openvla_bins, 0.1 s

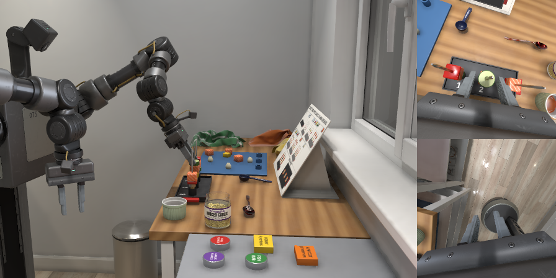R -346 177 1125, 0 98 21, -89 10 -45, 32. L -54 73 1545, 53 83 14, -7 21 -98, 48. Base. Camera 511, 0 -98 -21

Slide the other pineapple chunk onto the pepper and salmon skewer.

128 128 128 128 128 128 75 128 124 127 128 128 128 111 128 128 128
